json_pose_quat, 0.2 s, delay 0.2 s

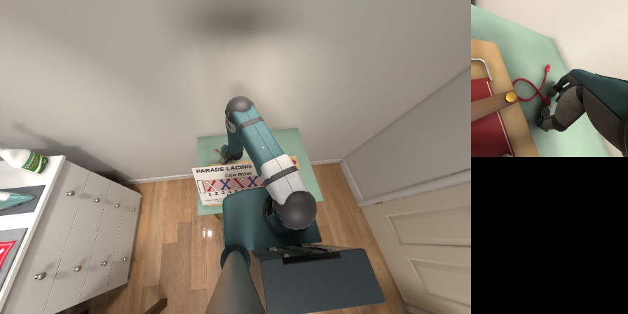R 512 170 -3, 6 -11 -99, 88 48 0, 17, tips 17 24 107, 17 68 108, 7 44 71. Base. Head -6 63. Camera 3 167 965, 45 -4 -89, -10 -100 0
{"arm": {"position": [0.512, 0.170, -0.003], "rotation": [0.053, 0.507, 0.860, -0.032], "gripper": 0.017, "thumb": [0.017, 0.024, 0.107], "index": [0.017, 0.068, 0.108], "middle": [0.007, 0.044, 0.071]}, "base": [0.000, 0.000, 0.000], "head": [-0.098, 1.101]}

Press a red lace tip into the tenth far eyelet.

{"arm": {"position": [0.512, 0.170, 0.006], "rotation": [0.053, 0.507, 0.860, -0.033], "gripper": 0.015, "thumb": [0.017, 0.026, 0.107], "index": [0.017, 0.069, 0.108], "middle": [0.006, 0.043, 0.074]}}
